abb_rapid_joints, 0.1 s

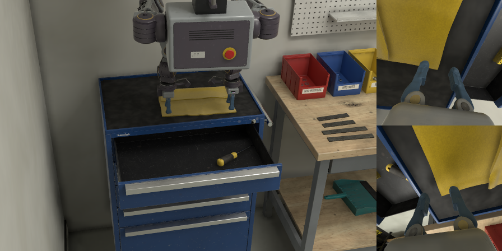R joints 93 -5 29 132 36 33 -62, 152 -130 190, 1 0 -100, 100 0 1, 40. L joints 92 -5 28 133 35 35 -63, 148 137 189, 0 0 -100, -100 0 0, 40. Torso joints 739. Base. Camera -1770 273 1363, 83 -10 -55, -11 -99 1
T_ROB_R: MoveAbsJ [92.7,-5.0,29.4,131.7,35.7,33.3,-62.2], vmax, fine, tool0;
T_ROB_R: g_MoveTo 39.8;
T_ROB_L: MoveAbsJ [92.4,-4.6,28.0,132.6,34.6,34.8,-62.9], vmax, fine, tool0;
T_ROB_L: g_MoveTo 39.8;
Set_torso [739.4];
Set_base [0.0,0.0,0.0];

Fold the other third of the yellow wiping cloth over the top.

T_ROB_R: MoveAbsJ [90.6,-4.7,28.1,129.5,34.3,33.9,-64.4], vmax, fine, tool0;
T_ROB_L: MoveAbsJ [90.3,-4.5,26.9,130.2,33.5,35.1,-64.7], vmax, fine, tool0;
Set_base [-0.1,-0.3,0.0];
